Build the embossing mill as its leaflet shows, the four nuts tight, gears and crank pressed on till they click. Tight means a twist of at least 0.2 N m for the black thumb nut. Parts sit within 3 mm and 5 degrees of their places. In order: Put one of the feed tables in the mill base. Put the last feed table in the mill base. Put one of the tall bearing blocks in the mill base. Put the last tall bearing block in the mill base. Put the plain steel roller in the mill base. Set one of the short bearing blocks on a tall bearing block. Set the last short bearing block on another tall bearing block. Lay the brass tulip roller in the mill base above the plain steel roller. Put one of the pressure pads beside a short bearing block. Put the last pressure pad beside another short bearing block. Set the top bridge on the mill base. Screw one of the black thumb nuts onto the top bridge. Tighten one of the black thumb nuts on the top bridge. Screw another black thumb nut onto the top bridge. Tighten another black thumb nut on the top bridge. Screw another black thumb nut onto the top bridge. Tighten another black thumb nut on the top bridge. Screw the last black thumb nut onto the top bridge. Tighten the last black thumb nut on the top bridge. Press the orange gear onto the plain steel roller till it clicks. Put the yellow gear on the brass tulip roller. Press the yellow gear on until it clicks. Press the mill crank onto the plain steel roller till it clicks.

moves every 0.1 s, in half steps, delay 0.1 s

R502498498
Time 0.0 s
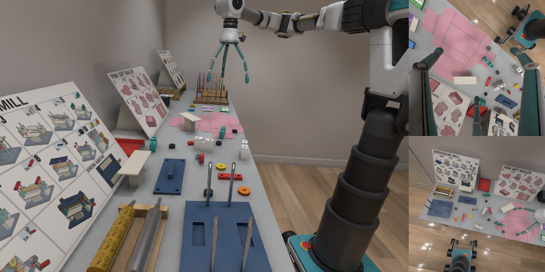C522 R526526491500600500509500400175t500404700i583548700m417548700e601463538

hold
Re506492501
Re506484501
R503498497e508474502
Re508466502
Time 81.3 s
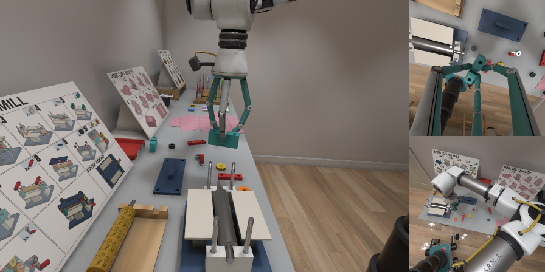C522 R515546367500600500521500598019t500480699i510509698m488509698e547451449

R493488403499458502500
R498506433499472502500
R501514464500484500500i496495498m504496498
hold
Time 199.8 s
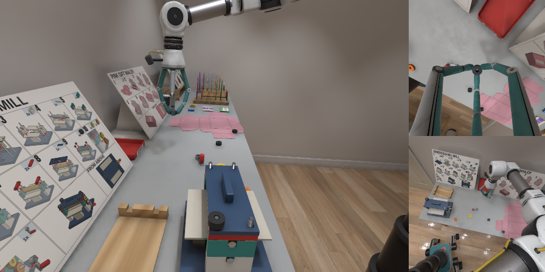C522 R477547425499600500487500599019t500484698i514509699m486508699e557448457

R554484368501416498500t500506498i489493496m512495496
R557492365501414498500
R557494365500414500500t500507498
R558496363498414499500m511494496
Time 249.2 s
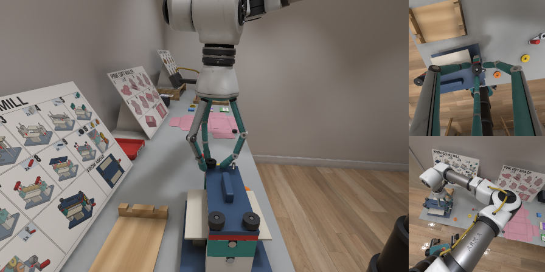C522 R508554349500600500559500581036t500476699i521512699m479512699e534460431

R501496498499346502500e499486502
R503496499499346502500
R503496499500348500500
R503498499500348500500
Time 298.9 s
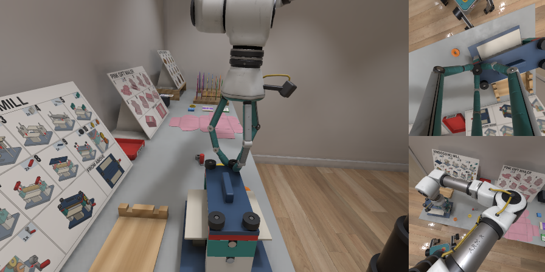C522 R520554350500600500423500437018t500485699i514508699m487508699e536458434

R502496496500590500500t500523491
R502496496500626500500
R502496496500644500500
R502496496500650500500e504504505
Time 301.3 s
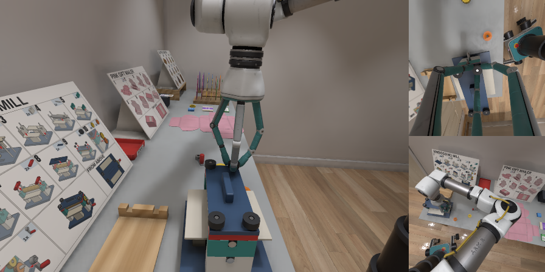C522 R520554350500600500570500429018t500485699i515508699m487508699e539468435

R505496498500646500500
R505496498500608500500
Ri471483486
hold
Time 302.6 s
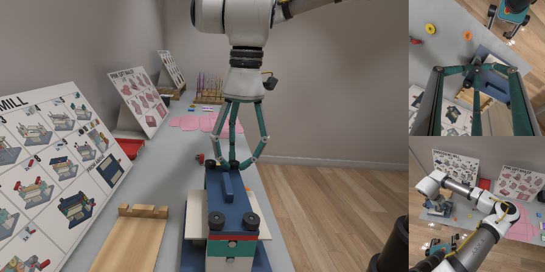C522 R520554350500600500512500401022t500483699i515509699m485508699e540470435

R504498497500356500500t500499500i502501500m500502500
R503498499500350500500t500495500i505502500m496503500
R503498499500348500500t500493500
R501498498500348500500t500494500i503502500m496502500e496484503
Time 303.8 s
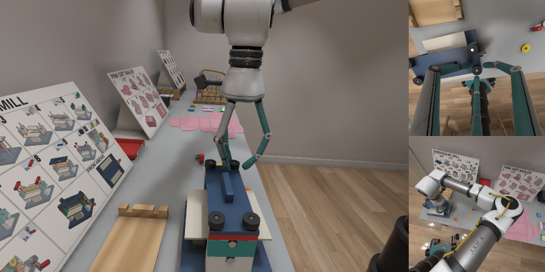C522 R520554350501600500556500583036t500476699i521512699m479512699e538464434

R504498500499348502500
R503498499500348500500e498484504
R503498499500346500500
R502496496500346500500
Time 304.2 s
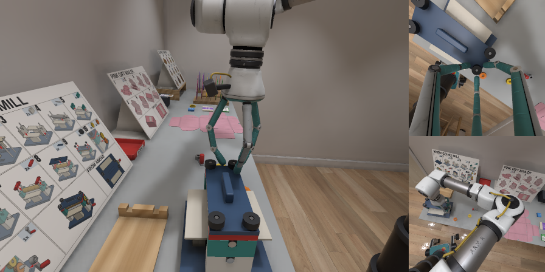C522 R520554350500600500477500597036t500476699i521512699m479512699e537463435

R504496497500346500500
R505498498500346500500
R504498500500346500500
R503498499500346500500e498482504
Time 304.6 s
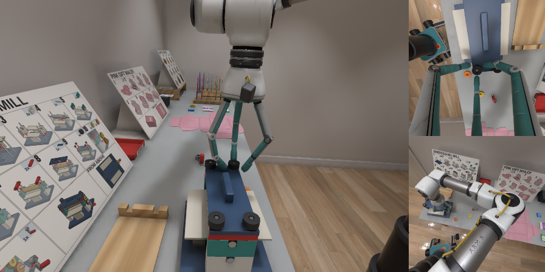C522 R520554350500600500412500548036t500476699i521512699m479512699e537461434

R501496498500348500500
R501498498500348500500
R501498498499354502500
R503498499500392500500
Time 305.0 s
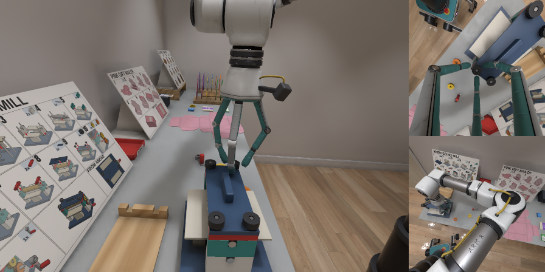C522 R520554350500600500405500468036t500476699i521512699m479512699e536459434

hold
hold
hold
hold
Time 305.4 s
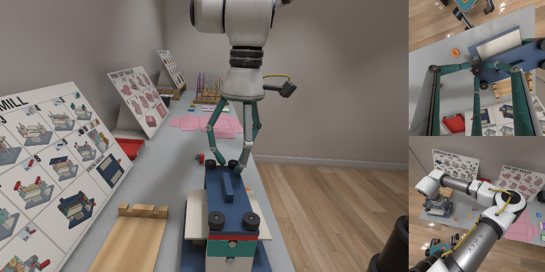C522 R520554350500600500423500436036t500476699i521512699m479512699e536458433

hold
Rt500502500i498499500m502499500
Rt500504500i496498500m504498500
Rt500504500
Rt500504500i496498500m504498500
Rt500504500i496497500m504498500
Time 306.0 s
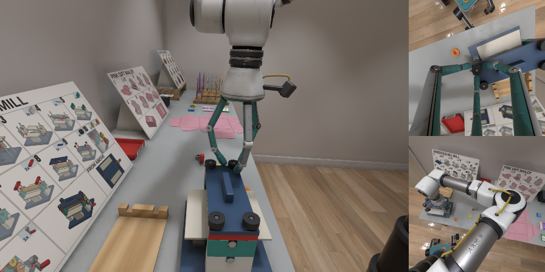C522 R520554350500600500423500436028t500479699i518510699m482510699e536458433

Rt500504500i496497500m504498500
Rt500504500i496497500m504498500
Rt500504499i494497498m505497498
Rt500512495i484491493m516491493
Rt500521492i473485488m526485488
R503498499499506502500t500522491i471484486m528484486
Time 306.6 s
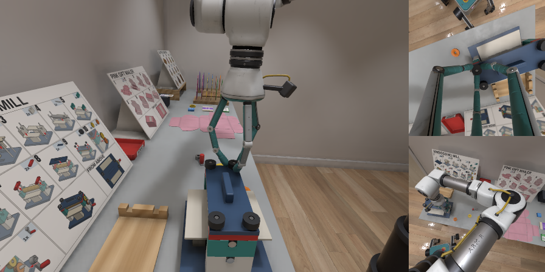C522 R520554350501600500423500436019t500484699i514508699m486508699e536458433

R503496499499544502500m528484487
R503496499500586500500
R501496498500622500500t500520493m528483487
R501496498500638500500i471486487m527482487e504506505
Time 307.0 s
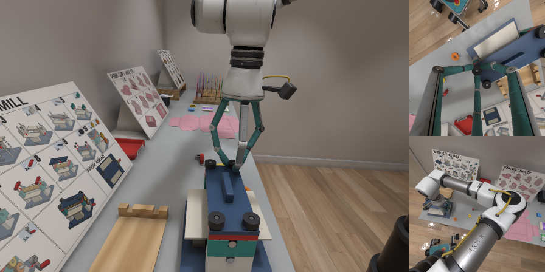C522 R520554350500600500409500458018t500485698i514507699m487509699e536458434

R503496499500644500500
R503496499500646500500
R503496499500648500500i470487487m527482487
R503496499500648500500
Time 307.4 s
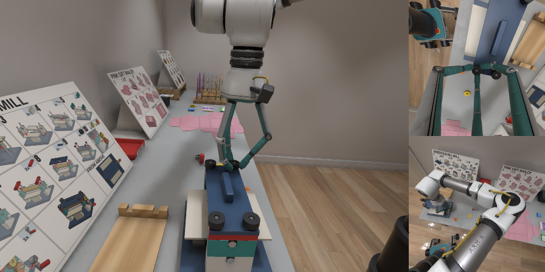C522 R520554349500600500406500534018t500485698i514506699m487509699e536460434

R503498499500648500500e504504505
R503496499500648500500i470488487m527481487
R503496499500650500500
R503498499500650500500
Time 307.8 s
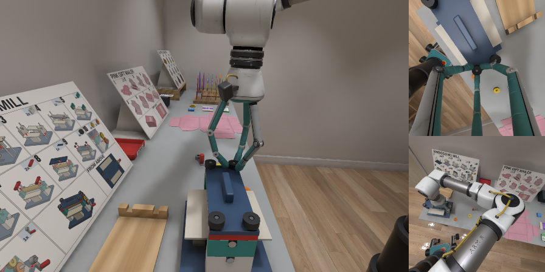C522 R520554349500600500459500591018t500485698i514507699m486508699e537461434

R504498500500648500500
R504496500500648500500t500518494i472489488m524483488
R504496500500648500500t500520493i470488487m527482487
R503496499500648500500e506508506
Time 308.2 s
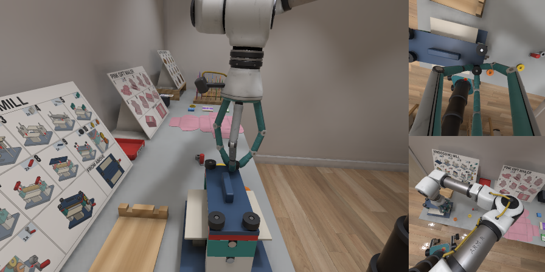C522 R520554350500600500537500593018t500484698i513507699m486508699e538463434

R505496498500648500500
R504496497500648500500
R504498497500648500500t500513496i478493492m519486492
R504496497500648500500t500514496i477493491m521486491
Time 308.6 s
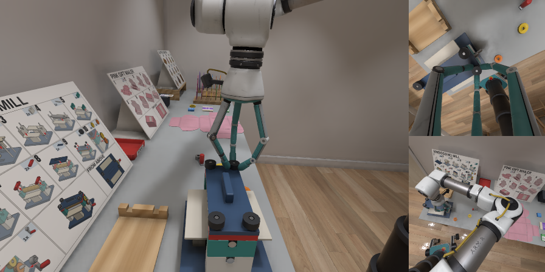C522 R520554350500600500593500538018t500485698i513507699m486508699e538465435

R504498497500648500500t500513496i478493492m519486492e506508506
R504498497500648500500
R503498499500648500500t500516495i473494490m520483490
R503498499500642500500t500518494i468496488m521479489
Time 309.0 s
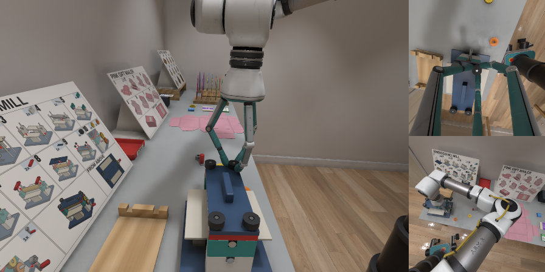C522 R520554350500600500592500460019t500484698i516503699m489511699e539467435

R503496499500606500500t500520492i464497486m521475487
Ri463499486m520472487
R504496497500528500500i463500486m518469487
Ri465500487m517468487
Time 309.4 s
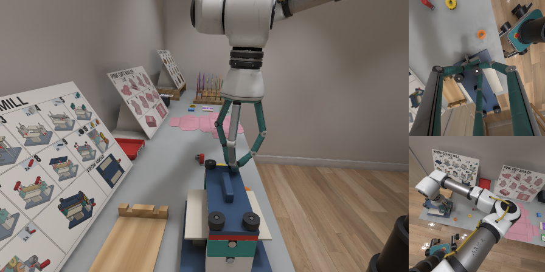C522 R521554350501600500558500419017t500484698i513502698m491514698e540469435

Ri467502488m517467487
Rm517466486
R497496496499506502500i468501488m516465486
R497496496499530502500
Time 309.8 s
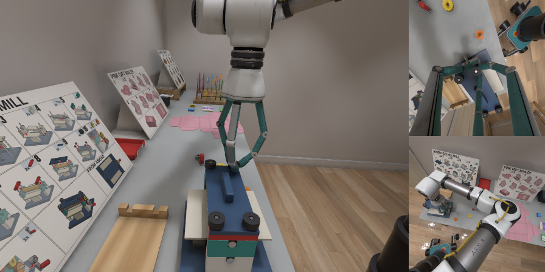C522 R521554350501600500556500417017t500484698i512504698m491513698e540469435

R497496496499560502500t501521493i469502489m516465486
R497496496500584500500e503500504
R496496498500590500500t501521493i469504489
R495496497500570500500
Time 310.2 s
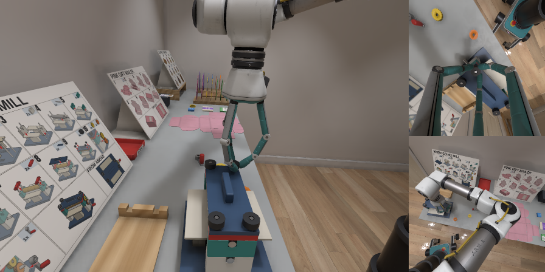C522 R521554350501600500529500404016t500484698i511503698m492514698e540470435

hold
R496496498501520503500
hold
Rt501521492m511462487
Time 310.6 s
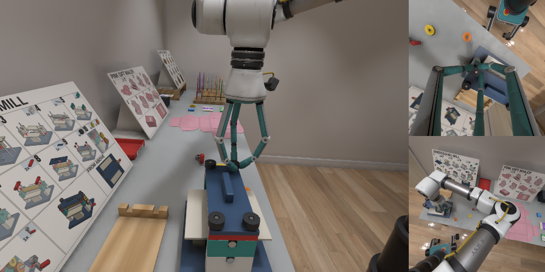C522 R521554350501600500506500400016t500485698i511502698m495516698e540470435

hold
R492492498499502502500t501516495i480499493m513474491
R490478497499500502500t500505499i494502499m504491498
R489464499499494502500t500499500i502501500m500501500
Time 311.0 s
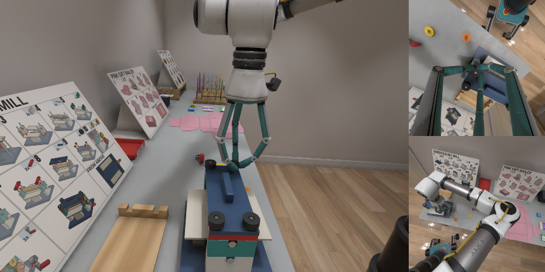C522 R522554350501600500505500400014t500485698i510500697m494516698e540470435

R492462498499478502500t500498500i502502500m499500500
R495468497499458502500i500502499m498500499
R503486499500434500500t500497500i501502500m496501500
R503494499500414500500t500492501i509508501m489501501
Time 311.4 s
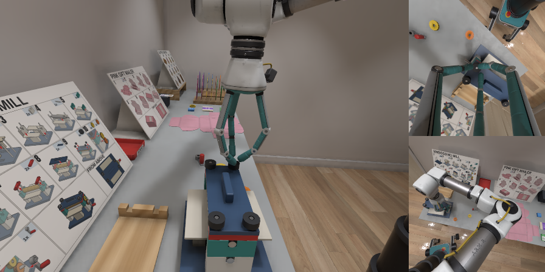C522 R520550349500600500518500402019t500483698i512502698m493516698e540468435

R503496499500402500500i509508501m488498501
R503496499500398500500i507507501m490497501
R503496499500396500500m494497501e498486504
R503496499499396502500i501502501
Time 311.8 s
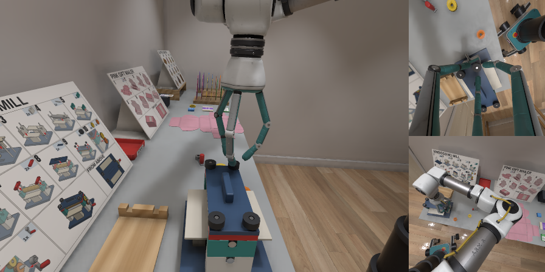C522 R520550350501600500564499423036t500475699i521511699m480514699e539467435

R503496499499394502500
R503496499501398503500
R503496499502410501500
R503496499502428501500
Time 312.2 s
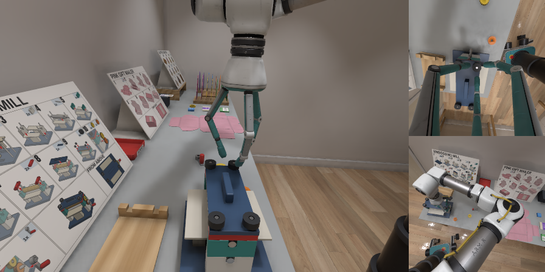C522 R520549350500600500595500470037t500475699i522512700m478513699e539465436

R504496497500454500500
hold
hold
R503498499
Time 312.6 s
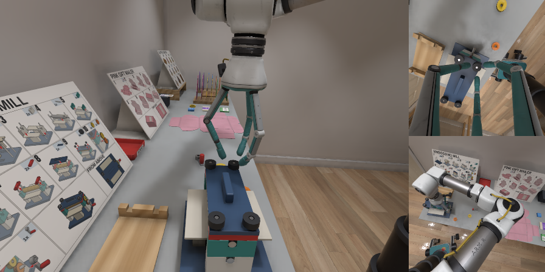C522 R520549350500600500600500495037t500475699i522512700m478513699e539465435

hold
hold
R503508499
R503518499
R503526499
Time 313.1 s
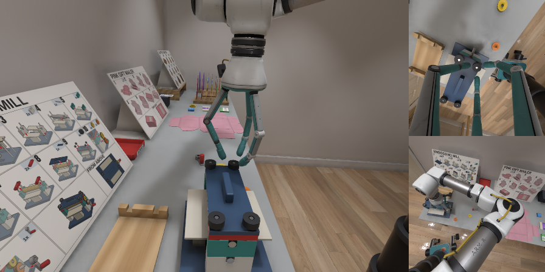C522 R520550350500600500600500495037t500475699i522512700m478513699e539465436

R501526498
R501518498
hold
hold
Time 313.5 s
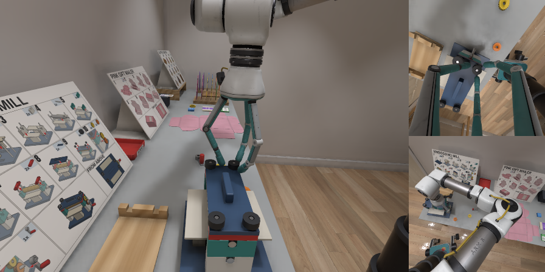C522 R520554350500600500600500495037t500475699i522512700m478513699e539467435

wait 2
Rt500501501i497499500m502498500
Rt500504501i495498500m504497500
Rt500504500i495498500m504497500
Rt500506500i495497500m504497500
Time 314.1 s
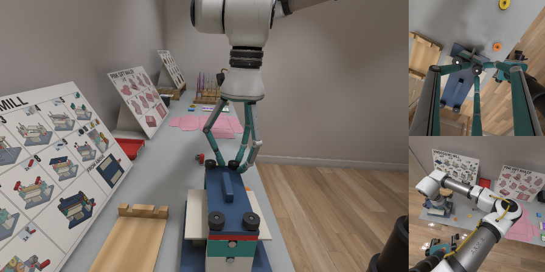C522 R520554350500600500600500495033t500477700i520511700m480511699e539467435

Rt500506500i496497500m504498500
Rt500505500i496497500m504498500
Rt500501500i495497500m501500500
Rt500509497i489494496m510494496
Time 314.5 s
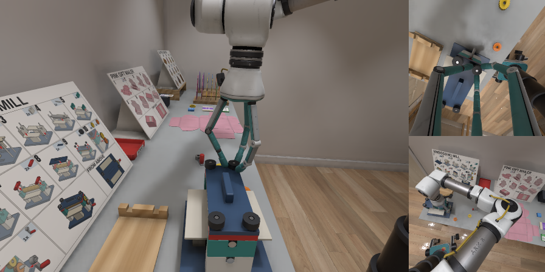C522 R520554350500600500600500495022t500483700i515508700m484509700e539467435

Rt500517493i479488490m521488491
Rt500518493i479488490m522488491
R504498497500504500500t500516494
R505498498500526500500t500515495
R505496498500554500500m520489492
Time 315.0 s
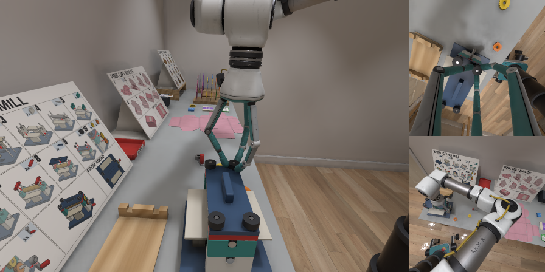C522 R520554350500600500600500494019t500485699i514508699m486508699e539467435

R504496500502576501500e503500504
R504496500502582501500t500518494i475488490m521486491
R504496500500562500500t500521493i471489488m523483489
R504496497500538500500t500522491i468490486m525479487
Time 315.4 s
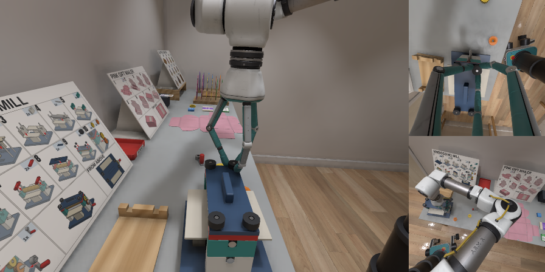C522 R520554350500600500591500458018t500485699i515504699m488511699e539467435

Ri468492487m523477487
R504496497t500522492i467494487m522475487
R504496497m522474487
Ri466495487
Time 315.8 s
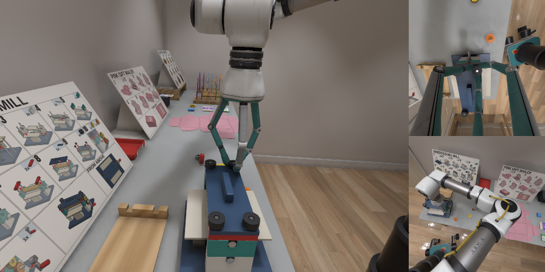C522 R520554350500600500585500448018t500486698i515503699m489512699e539468435

R504496497500504500500t500521492i466496486m521473486
R504496497500530500500i466497486m521472486
R504496497500560500500
R504496497500584500500i465499487m520470487
R504496497500592500500i464501487m519469487
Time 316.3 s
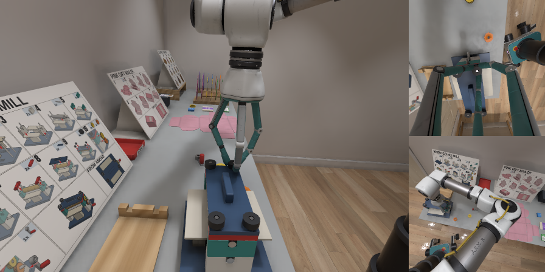C522 R520554350500600500579500438017t500486698i515502698m489512699e539468435

R504496497500570500500t501521492i464503487m517466486
R504496497500542500500t501521492i464506487m515463486
Rt501522492i465508488
Rt501521492i469510489
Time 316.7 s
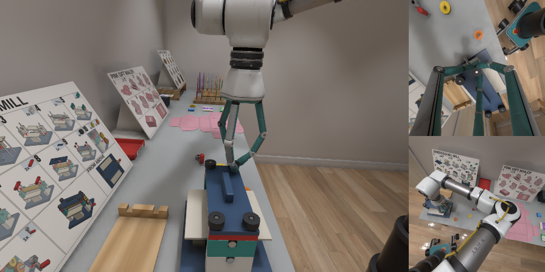C522 R521554350501600500549500413016t500486698i511498697m490515698e540469435

hold
hold
R497478494t501516495i479502493m517475490
R497466494499498502500t500505498i493502498m505491498
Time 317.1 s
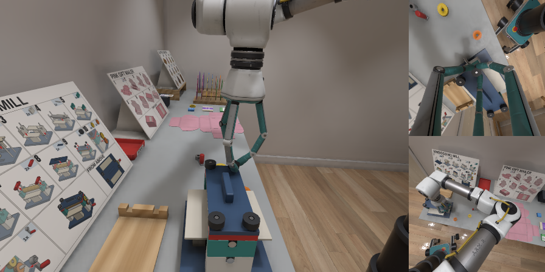C522 R521554350501600500546500411016t500486698i511498697m490515698e540470435

R497462494499484502500t500499500i500501500m499500500
R498464495499468502500t500499500i500501500m498500500
R500474496499444502500t500498500i501501500e498480504
R502490496502426501500t500493501i507507501m493501501
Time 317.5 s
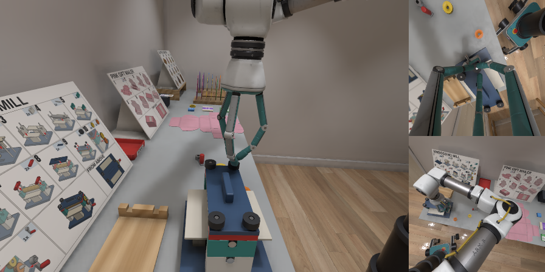C522 R520550350500600500555500416017t500485698i512499698m490515699e540468435

R503496499502412501500t500491501i510511501m491500500
R503496499500408500500t500493501i508511501m491498500
R503496499500406500500t500496501i504507501m495498500
R503496499500408500500m497498501
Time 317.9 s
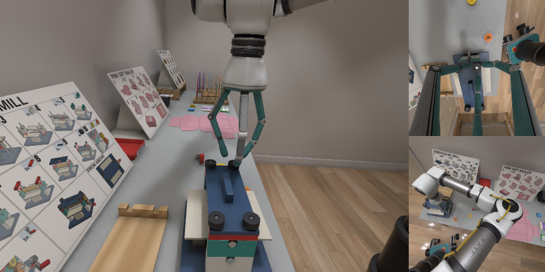C522 R520549350500600500586500449035t500476699i521510699m480514699e539466435

R503496499500420500500t500499500
R503496499500436500500i500501500
R503496499500460500500
hold
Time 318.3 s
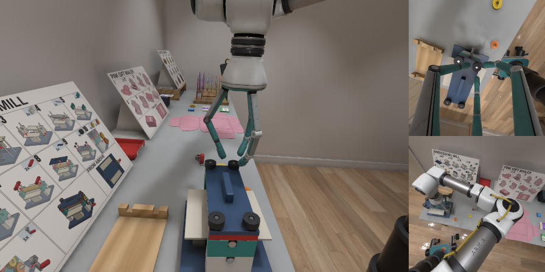C522 R520549350500600500599500489037t500475699i522512699m478513700e539466435

hold
hold
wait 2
R503508499
R503518499
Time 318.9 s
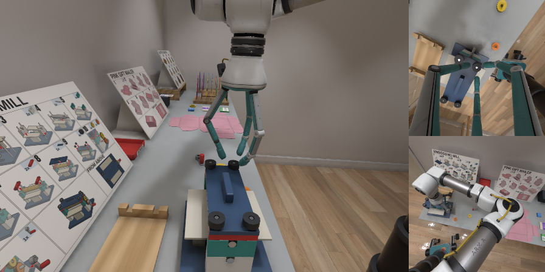C522 R520549350500600500600500495037t500475699i522512699m478513700e539465435

R504526497
R504528497
R504520497
hold
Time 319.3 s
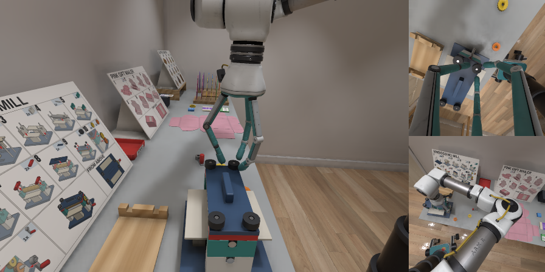C522 R520553350500600500600500495037t500475699i522512699m478513700e539467435

R501502498499500502500
hold
hold
hold
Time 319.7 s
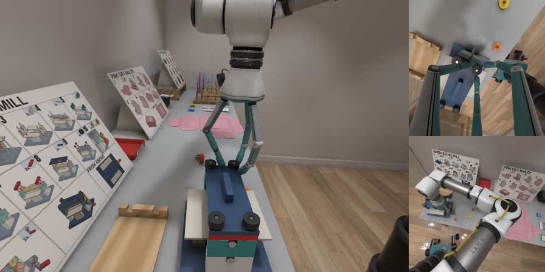C522 R520554349500600500600500495037t500475699i522512699m478513700e539467435

Rt500502500i498499500m503498500
Rt500504500i496498500m505497500
Rt500504500i496498500m505497500
Rt500504500i496498500m505497500
Rt500504500i496498500m505497500
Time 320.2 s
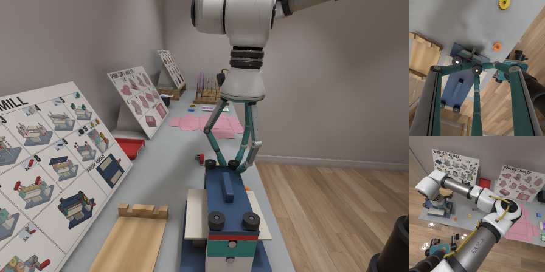C522 R520554349500600500600500495028t500479699i518510699m483510700e539467435

Rt500504500i496498500m505497500
Rt500504500i496498500m501499499
Rt500501500i500501500
Rt500508497i489494496m513493495
Rt500514495i481489492m522487492
R503498499502504501500t500515494i479487491m524487490
R503498499502526501500m522488491e499494502
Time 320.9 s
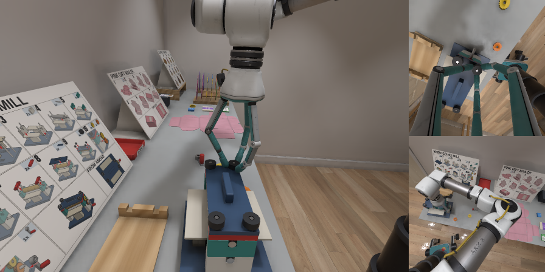C522 R520554349500600500600500495020t500484699i514509699m486508699e539467435

R503496499500554500500t500514495
R503496499500576500500t500515495i478488491m523488491
R504496502500582500500t500514495i478490491m520487491
R504498502500562500500t500517494i473490489m521484490
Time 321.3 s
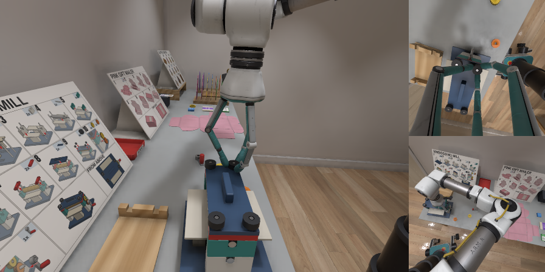C522 R520554349500600500596500473019t500484698i516506699m489509699e539467435

R505496503500538500500t500519493i469491488m521480489
R504496500t500517494i472494490m519479490
Rt500519493i469494488m521477488
Rt500521492i467494487m523474486
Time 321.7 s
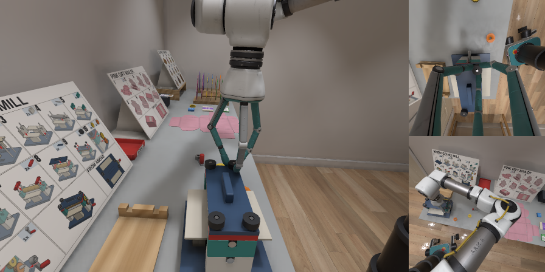C522 R520554350500600500586500449018t500485698i516503699m490512699e539468435

Ri466495487
R503496499500506500500m523473486
R503496499500530500500i466496487m522472486
R503496499500560500500i465497487m522471486
R504496497502584501500
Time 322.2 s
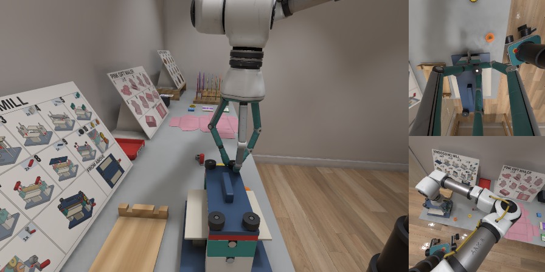C522 R520554350500600500583500445018t500485698i515503699m490512699e539468435

R504496497502592501500i464500487m521469486
R504496497500570500500t501520493i464503487m519466486
R504496497500542500500t501520493i464506487m516463485
hold
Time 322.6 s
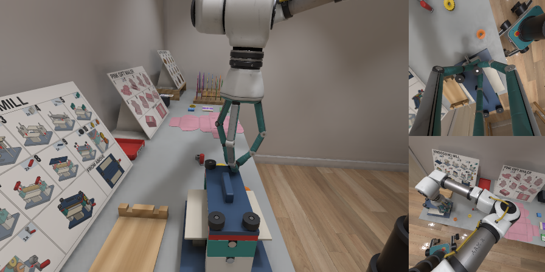C522 R520554350500600500553500415018t500485698i515499698m494515699e540470435

Rt501521493i468510489m516461485
hold
hold
Rt501515495i478502493m517473489
